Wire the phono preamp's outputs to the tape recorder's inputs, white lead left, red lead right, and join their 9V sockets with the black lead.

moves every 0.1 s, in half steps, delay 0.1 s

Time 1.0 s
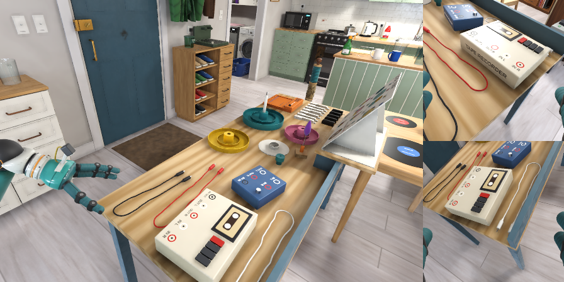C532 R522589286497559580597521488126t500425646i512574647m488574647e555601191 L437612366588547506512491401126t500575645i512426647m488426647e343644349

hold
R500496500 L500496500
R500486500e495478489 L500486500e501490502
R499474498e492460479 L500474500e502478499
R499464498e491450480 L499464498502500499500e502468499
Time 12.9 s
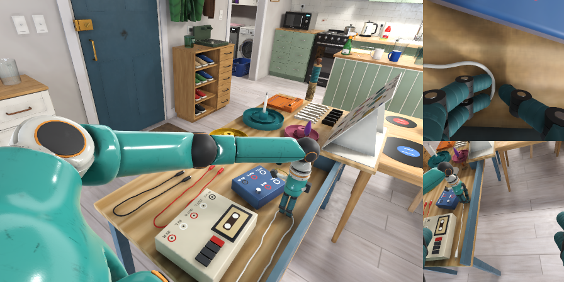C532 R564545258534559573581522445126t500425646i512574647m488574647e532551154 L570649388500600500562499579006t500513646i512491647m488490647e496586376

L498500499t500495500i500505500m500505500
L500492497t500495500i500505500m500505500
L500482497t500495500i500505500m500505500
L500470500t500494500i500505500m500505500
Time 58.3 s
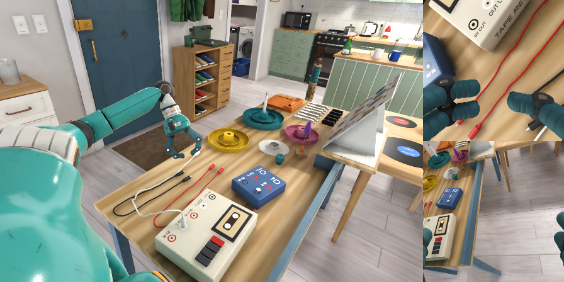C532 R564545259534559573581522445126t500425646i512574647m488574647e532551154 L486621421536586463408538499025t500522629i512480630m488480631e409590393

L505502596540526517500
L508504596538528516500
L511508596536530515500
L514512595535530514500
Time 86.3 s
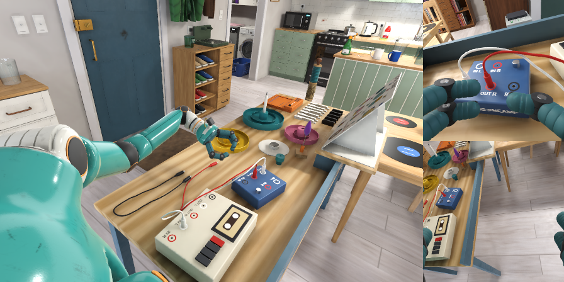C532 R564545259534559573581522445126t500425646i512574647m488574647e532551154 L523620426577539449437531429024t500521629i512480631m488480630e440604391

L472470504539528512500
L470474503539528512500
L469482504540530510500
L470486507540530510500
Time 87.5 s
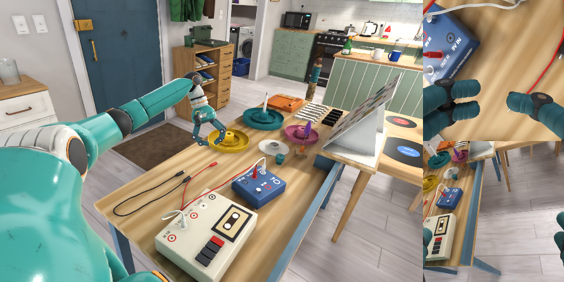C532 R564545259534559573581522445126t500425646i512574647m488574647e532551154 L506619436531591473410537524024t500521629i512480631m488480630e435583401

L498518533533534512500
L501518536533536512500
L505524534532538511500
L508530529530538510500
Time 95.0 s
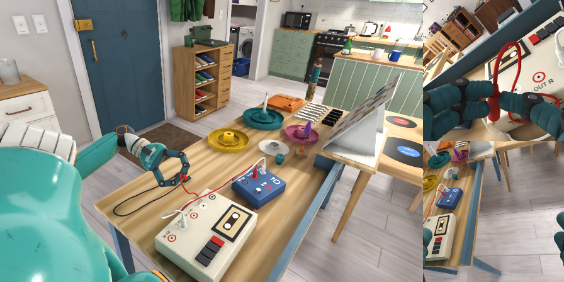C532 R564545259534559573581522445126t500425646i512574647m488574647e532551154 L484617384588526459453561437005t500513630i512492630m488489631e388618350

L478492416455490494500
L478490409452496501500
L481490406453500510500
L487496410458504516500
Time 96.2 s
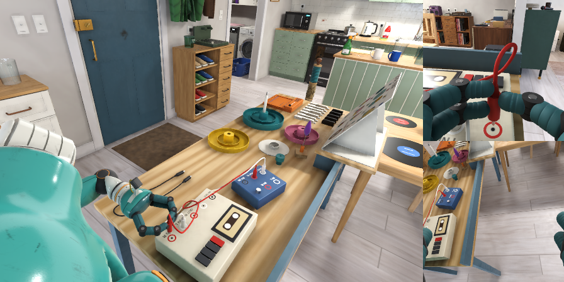C532 R564545258534559573581522445126t500425646i512574647m488574647e532551154 L480626350586514451450503413005t500513630i512492630m488489631e379616325

hold
L500502500499490502500
L500504500499478502500
L498504499500472500500
L498502499500474500500
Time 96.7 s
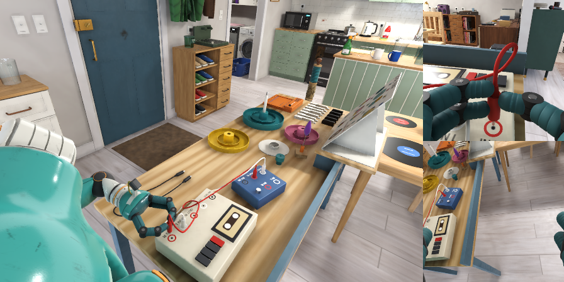C532 R564545259534559573581522445126t500425646i512574647m488574647e532551154 L480626351591515460460502409005t500513630i512492630m488489631e378615316

L500502500500484500500
hold
hold
hold
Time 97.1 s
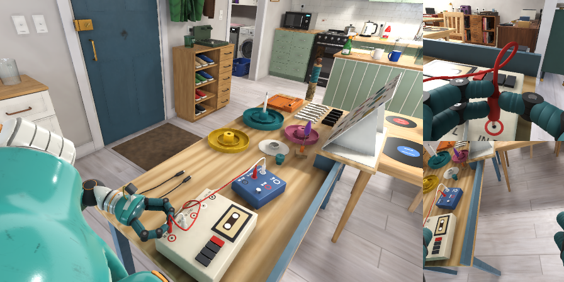C532 R564545259534559573581522445126t500425646i512574647m488574647e532551154 L480627351594515470469502405005t500513630i512492630m488489631e378614311

L501504498
L502506497
L502508497
L504510498
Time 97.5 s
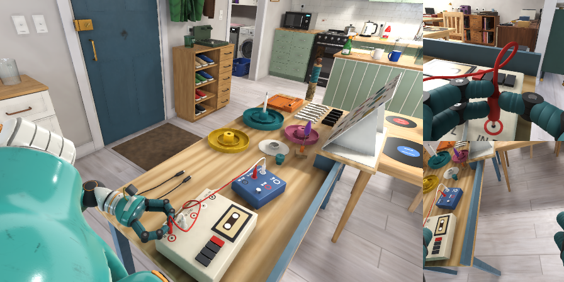C532 R564545258534559573581522445126t500425646i512574647m488574647e532551154 L481627351594515470469502405005t500513630i512492630m488489631e378615310

L504510498
L504508498
L501508498
L500508500
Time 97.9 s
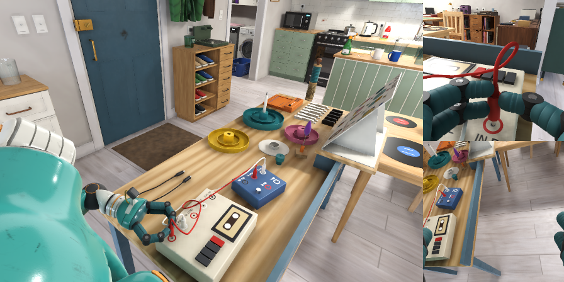C532 R564545259534559573581522445126t500425646i512574647m488574647e532551154 L481630350594515470469503405005t500513630i512492630m488489631e379615310

hold
Lt500484489i500512493
hold
hold
L500508500
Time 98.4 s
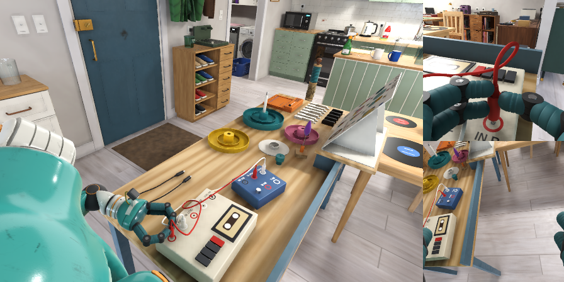C532 R564545258534559573581522445126t500425646i512574647m488574647e532551154 L481630350594515470469503405005t500513630i512492630m488489631e380616310

L500512500
L499516502499500502500
L499516502
L497518500
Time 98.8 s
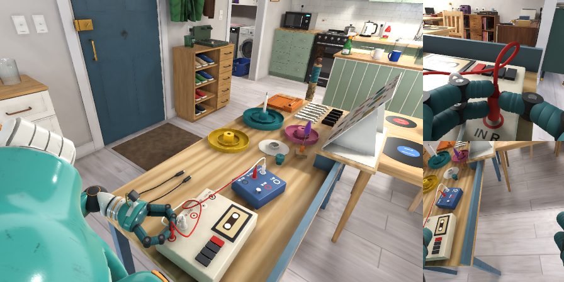C532 R564545258534559573581522445126t500425646i512574647m488574647e532551154 L481632350594514470469502405005t500513630i512492630m488489631e380616310

L497520500
L500516500
L499512502
L499506502
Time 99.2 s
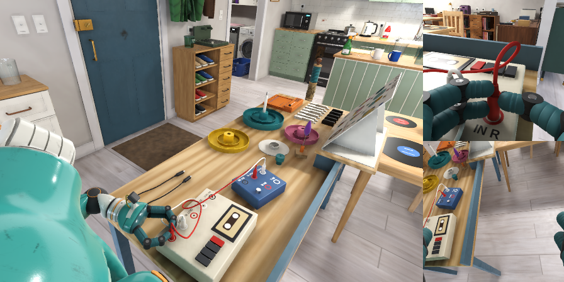C532 R564545258534559573581522445126t500425646i512574647m488574647e532551154 L481633350594514470469502405005t500513630i512492630m488489631e380616310

L499502502
L499498502
L499496502
hold
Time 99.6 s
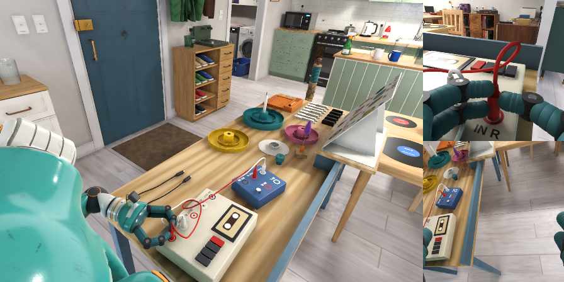C532 R564545259534559573581522445126t500425646i512574647m488574647e532551154 L481633350594515470469502405005t500513630i512492630m488489631e380616310

L498500499t500483489m500515491
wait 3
Lt500486490i500511493m500513492
Lt500494495i500502497m500505496
Lt500504499i500492499m500495498
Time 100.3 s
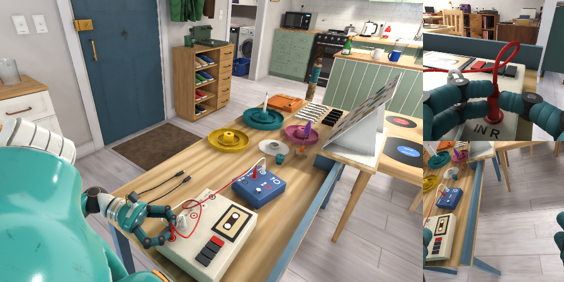C532 R564545259534559573581522445126t500425646i512574647m488574647e532551154 L481633350594515470469502405005t500513630i512492630m488489632e380616310

Lt500509501i500488500m500491499
Lt500510502i500488501m500490500
Lt500506500i500493501m500492500
Lt500501499i500498500m500494500
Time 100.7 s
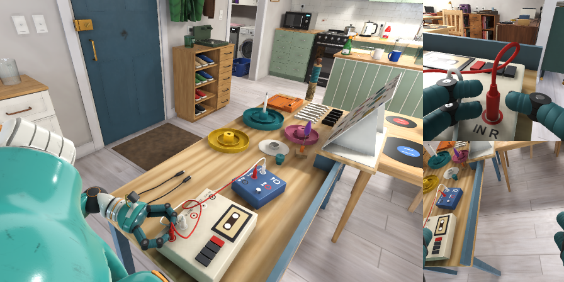C532 R564545258534559573581522445126t500425646i512574647m488574647e532551154 L481633350594515470469502405023t500521631i512481630m488481630e380616310

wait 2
Lm500499501
Lm500500501
Lm500501501
hold
L489498504m500501500
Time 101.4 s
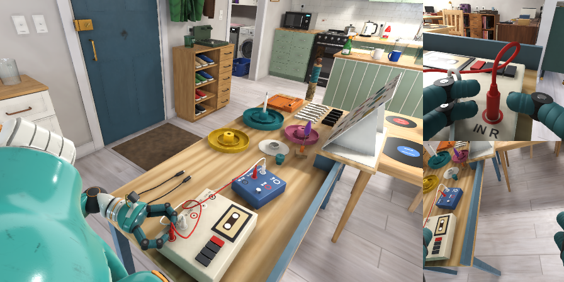C532 R564545259534559573581522445126t500425646i512574647m488574647e532551154 L481633350594515470469502405025t500521630i512480630m488478631e380616310

L466490512m500501500
L444480518m500501500
L429470522503502500500
L433464522507508500500m500501500
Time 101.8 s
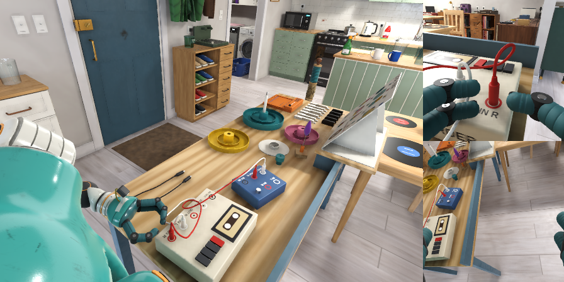C532 R564545259534559573581522445126t500425646i512574647m488574647e532551154 L470629354594516469469503405024t500521630i512480630m488479631e374610310

L450462517515518504500
L464456518522526504500
L473448522529532504500
L486456535534534505500
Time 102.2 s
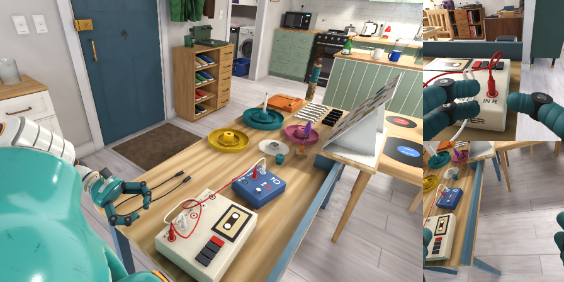C532 R564545259534559573581522445126t500425646i512574647m488574647e532551154 L461620357588523459455514412024t500521630i512480630m488480631e369605317

L507476550534536505500
L523494562535536504500
L530506563535536504500
L530512560538536503500
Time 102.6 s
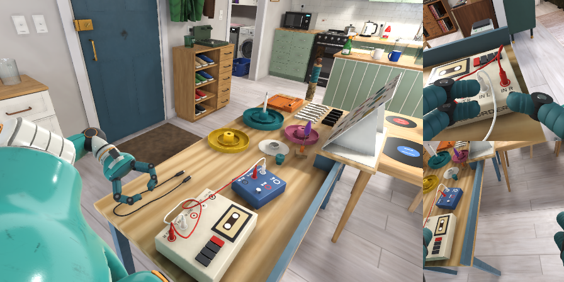C532 R564545259534559573581522445126t500425646i512574647m488574647e532551154 L463616369573539444432533434024t500521630i512480630m488480631e370602342

L527514558538534503500
L525514554538532503500
L525514554539532504500
L525514554542530504500
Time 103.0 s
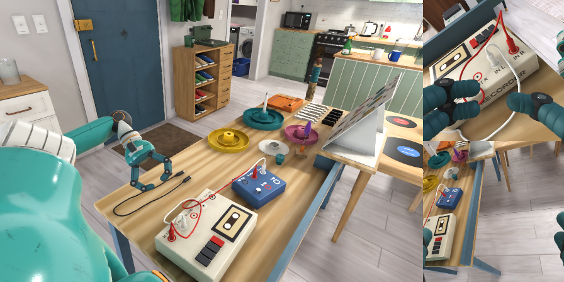C532 R564545259534559573581522445126t500425646i512574647m488574647e532551154 L469620381557557441418546466024t500521630i512480630m488480631e380600364

L523516552542530504500
L520516553542528507500
L522514554543526510500
L522512554543526510500
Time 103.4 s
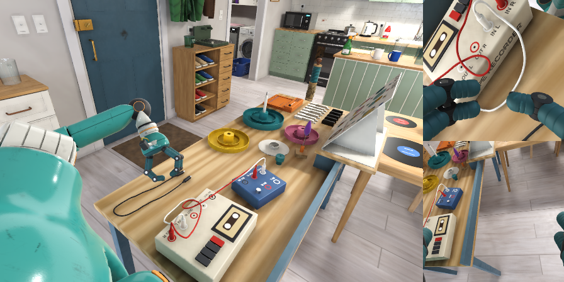C532 R564545259534559573581522445126t500425646i512574647m488574647e532551154 L474624395540579453412547505024t500521630i512480630m488480631e391593381

L522510554543526510500
L521508556543524512500
L518508559545522514500
L520504560545522514500
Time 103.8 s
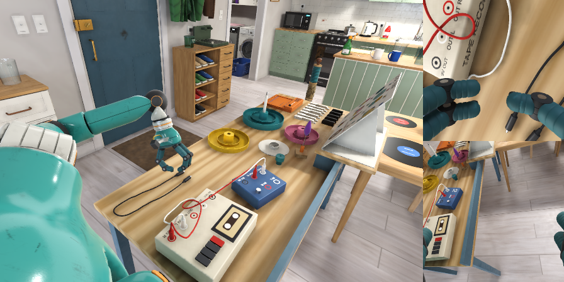C532 R564545259534559573581522445126t500425646i512574647m488574647e532551154 L479627408525594475412533536024t500521630i512480630m488480631e398585390

L519498562544522515500
L517504558541522516500
L514522548536520515500
L509534534528514513500
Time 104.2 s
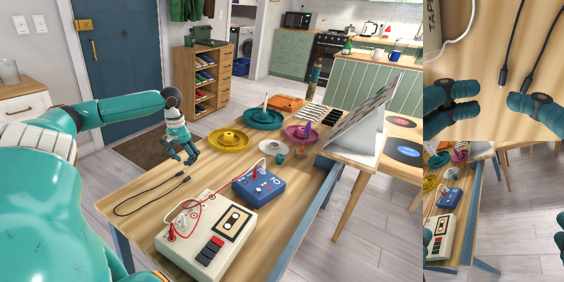C532 R564545259534559573581522445126t500425646i512574647m488574647e532551154 L482628420513599499417511555024t500521630i512480630m488480631e403579395

L506538519518508509500
L502532507510504503500
hold
hold
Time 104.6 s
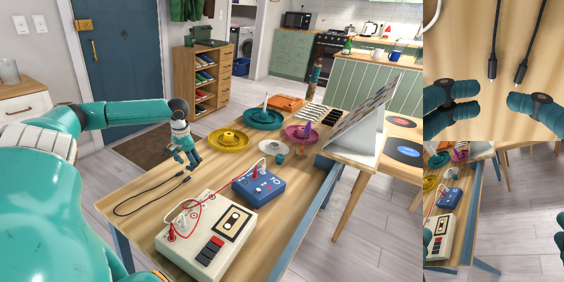C532 R564545259534559573581522445126t500425646i512574647m488574647e532551154 L483635424508599511420500560024t500521630i512480630m488480631e406577396

L500500500500500500500
hold
hold
L502524491
L502548487500502500500
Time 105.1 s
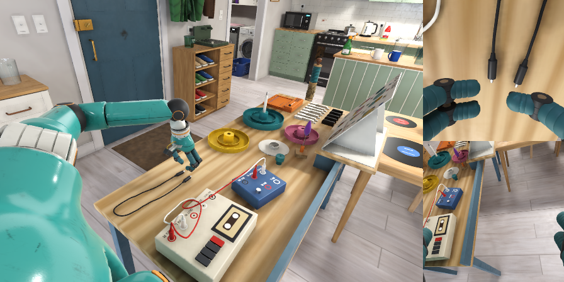C532 R564545259534559573581522445126t500425646i512574647m488574647e532551154 L483636424508599511420500560024t500521630i512480630m488480631e406578396

L501554488
L500548493
L501538498
L501530498
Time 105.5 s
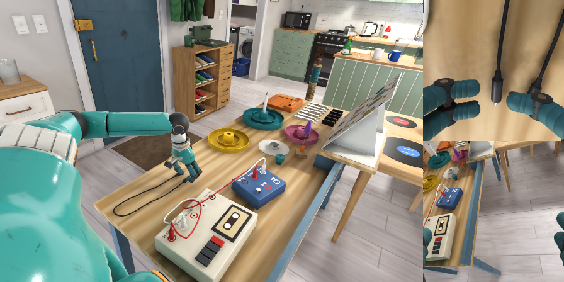C532 R564545259534559573581522445126t500425646i512574647m488574647e532551154 L483647421508599511421500561024t500521630i512480630m488480631e407582395

L501522498
L502514497
L505510496
L505510496
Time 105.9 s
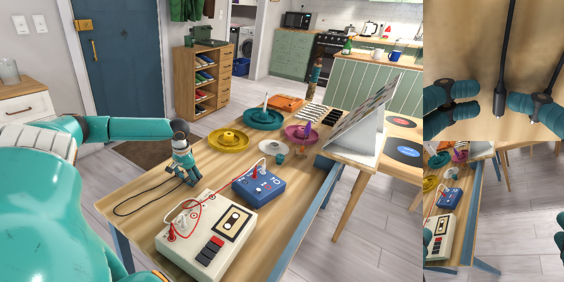C532 R564545259534559573581522445126t500425646i512574647m488574647e532551154 L484651421508599511421500561024t500521630i512480630m488480631e407585394

L504508498
L504506498
hold
hold
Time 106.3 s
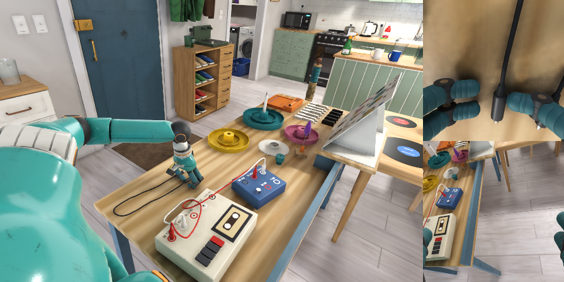C532 R564545259534559573581522445126t500425646i512574647m488574647e532551154 L485653420508599511421500561024t500521630i512480630m488480631e408586394

hold
Lt500495500i500505500m500505500
hold
Lm500505500
Lt500497500i500505500m500505500
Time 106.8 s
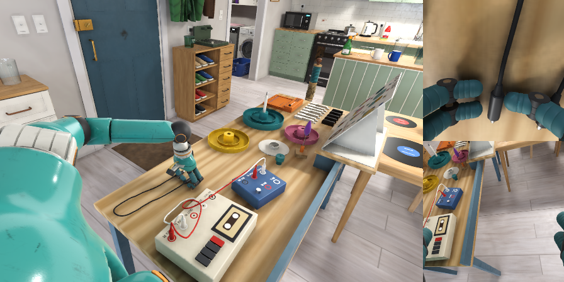C532 R564545259534559573581522445126t500425646i512574647m488574647e532551154 L485653420508599511421500561017t500517630i512483630m488483631e408586394

Lt500497500i500505500m500505500
Lt500497500m500505500
Lt500502500i500505501m500500499
Li500505500m500499499
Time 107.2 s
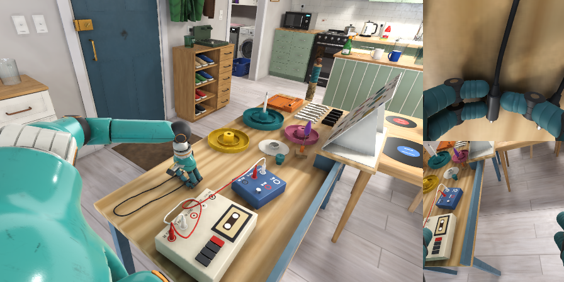C532 R564545258534559573581522445126t500425646i512574647m488574647e532551154 L485653420508599511421500561009t500515630i512489630m488488631e408586394

Li500505500
Lt500499499i500500499m500501500
Lt500493497i500502498m500504498
Lt500491495i500504497m500506497
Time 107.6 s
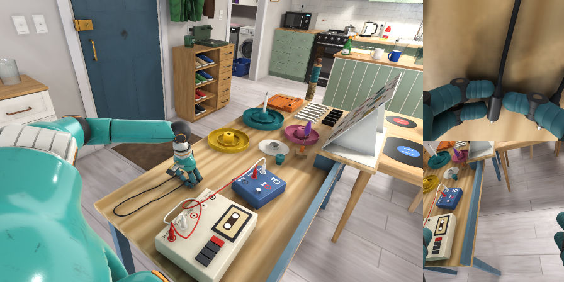C532 R564545259534559573581522445126t500425646i512574647m488574647e532551154 L485653420508599511421500561010t500517630i512492631m488487630e408586394

L500496500t500492496i500506497m500506497
L500488500t500492496i500507496m500507497
L500480500t500491495i500509495m500508496
L500474500t500490494m500509496
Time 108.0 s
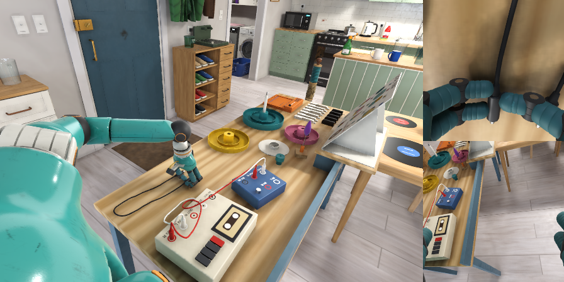C532 R564545259534559573581522445126t500425646i512574647m488574647e532551154 L485652420508599511421500561006t500514628i512492630m488489630e408585394

L500466500
L500462500
L500468500t500489495
hold
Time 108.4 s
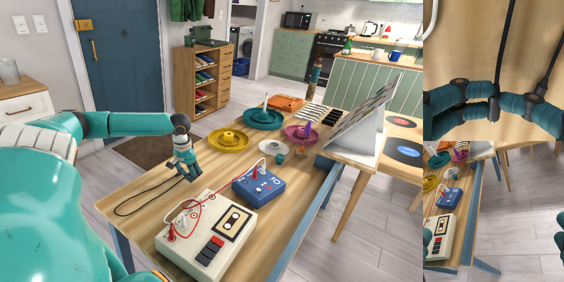C532 R564545259534559573581522445126t500425646i512574647m488574647e532551154 L485644420509599511421500561006t500513628i512492630m488489630e407581396

hold
L500500500
hold
L500488500499498502500
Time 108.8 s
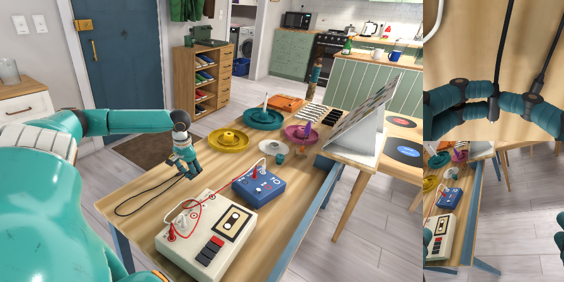C532 R564545259534559573581522445126t500425646i512574647m488574647e532551154 L485643420508599511421500561005t500513629i512492630m488489631e407581396

L500470500496496502500
L503456500488492503500
L506452499478484506500
L511450496471478506500
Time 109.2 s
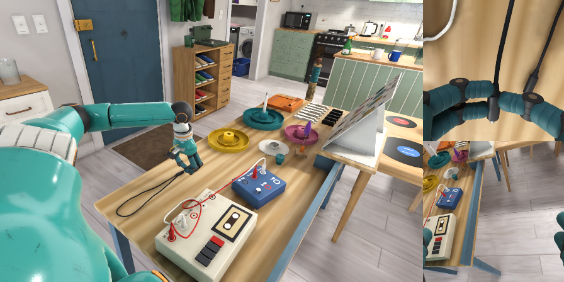C532 R564545258534559573581522445126t500425646i512574647m488574647e532551154 L485636420506600505418502557005t500513629i512492630m488489631e409578397

L514448488466474505500
L516448479465470504500
L513454470464468501500e518486509
L511460466462468497500e506488505
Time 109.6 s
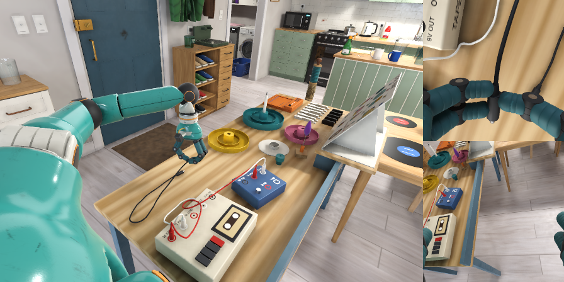C532 R564545259534559573581522445126t500425646i512574647m488574647e532551154 L488623415505597477407513533005t500513629i512492630m488489631e416575400

L509466464462468494500e498504499
L514474465462470491500e496520495
L520484470460472490500
L524496475459474492500
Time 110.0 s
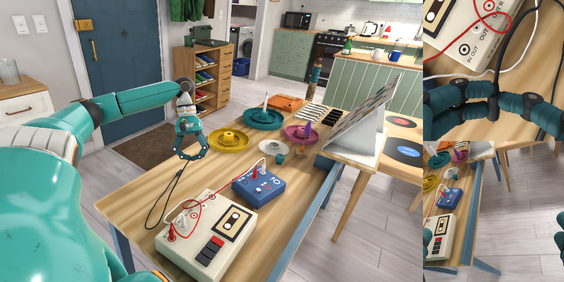C532 R564545258534559573581522445126t500425646i512574647m488574647e532551154 L491617407516588455403523509005t500513629i512492630m488489631e416576400

L524508478459474492500
L521518478459474492500
L518522479459474494500
L517522480459476494500
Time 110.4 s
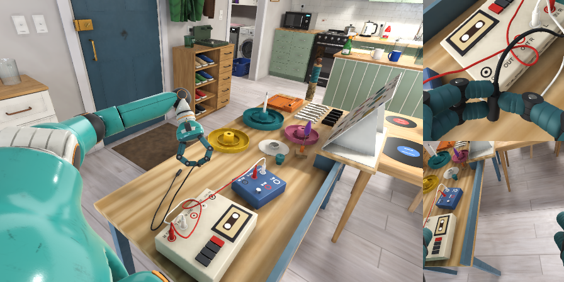C532 R564545259534559573581522445126t500425646i512574647m488574647e532551154 L496619402532569435405526481005t500513629i512492630m488489631e417586397

L514522481456476495500
L514522481456476495500
L517520480458476496500
L517516480460478497500
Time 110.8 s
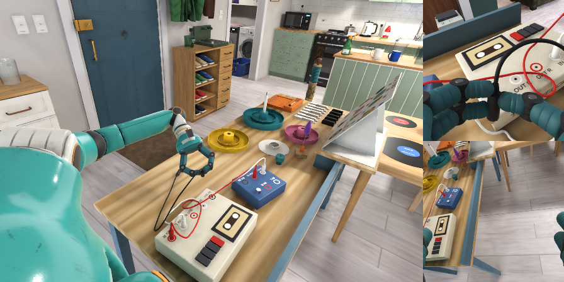C532 R564545259534559573581522445126t500425646i512574647m488574647e532551154 L500623397547544424412519456005t500513629i512492630m488489631e417597392

L516516479458478499500
L516514479461480498500
L513512482467482498500
L514510481476486499500
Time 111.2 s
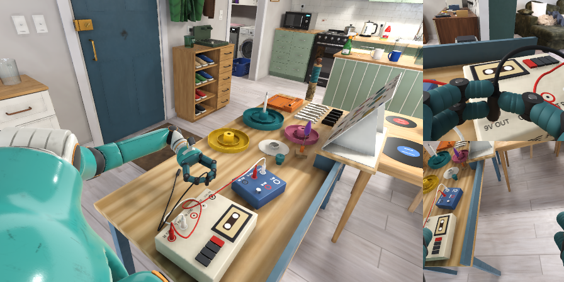C532 R564545259534559573581522445126t500425646i512574647m488574647e532551154 L504626392561517423421502438005t500513629i512492630m488489631e417609384

L519510474486492499500
L517508478
hold
hold
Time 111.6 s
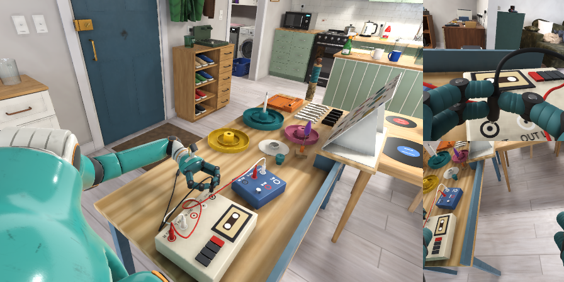C532 R564545258534559573581522445126t500425646i512574647m488574647e532551154 L507627388564512424424498435005t500513629i512492630m488489631e416612381

L500500500
hold
L502504501
L501510506
L501512506
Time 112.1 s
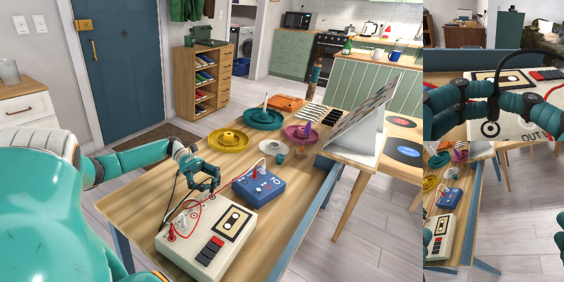C532 R564545258534559573581522445126t500425646i512574647m488574647e532551154 L507628389564513424424498435005t500513629i512492630m488489631e417612381

L503510500
L505510496
L504508495
L502508497
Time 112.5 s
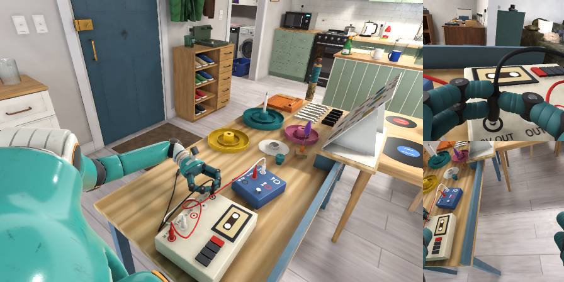C532 R564545259534559573581522445126t500425646i512574647m488574647e532551154 L508630389564512424424498435005t500513629i512492630m488489631e418613381

L500508500
L500508503
hold
Lt500487492i500511494m500511494
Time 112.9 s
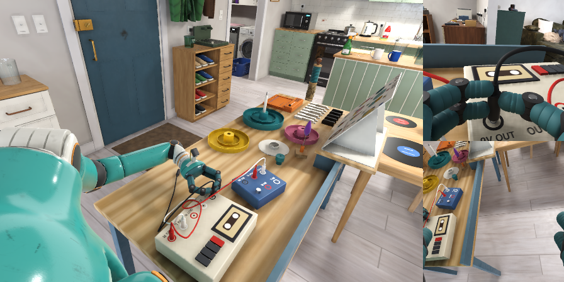C532 R564545258534559573581522445126t500425646i512574647m488574647e532551154 L508631388564512424424499435005t500513629i512492630m488489631e419613380

Lt500486491i500512493m500512493
Lt500485489i500514492m500513492
L499506502
L499512502
L499516502
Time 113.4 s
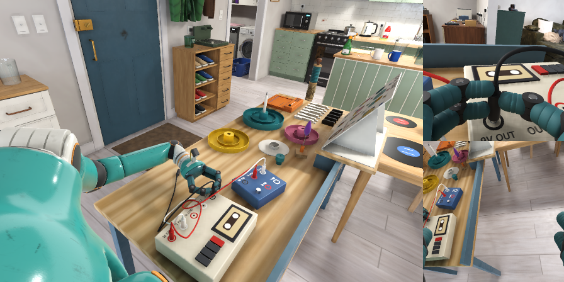C532 R564545258534559573581522445126t500425646i512574647m488574647e532551154 L508632388564512424424499435005t500513629i512493630m488489631e419614380

L499520502
L499522502
hold
L499510502500500503500
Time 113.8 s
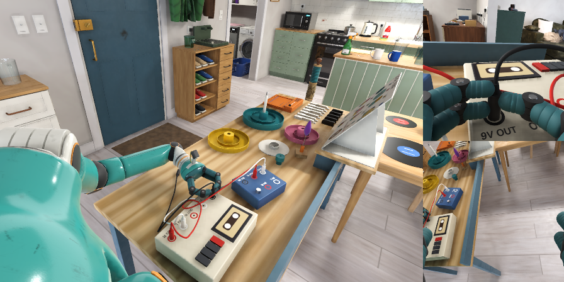C532 R564545258534559573581522445126t500425646i512574647m488574647e532551154 L508633388564512424424499436005t500513629i512493630m488490631e420614380

L499504502
L499500502
L499496502
hold
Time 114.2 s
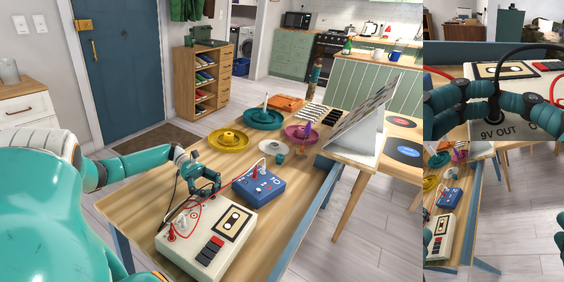C532 R564545258534559573581522445126t500425646i512574647m488574647e532551154 L508633388564513424424498436005t500513629i512493630m488490631e419614380

L499500502
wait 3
Lt500486491i500511494m500511493
Lt500494496i500502497m500503496
Lt500505500i500491500m500494499
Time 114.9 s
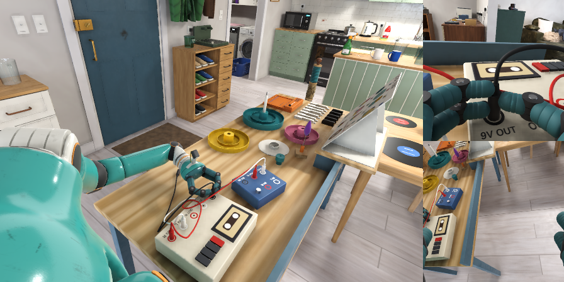C532 R564545258534559573581522445126t500425646i512574647m488574647e532551154 L508633388564512424424498435005t500513630i512493630m488489631e419614380

L500502500t500508500i500488500m500491500
Lt500509500i500488501m500490501
Lt500505500i500493501m500494501
L500500500t500501500i500498500m500498500
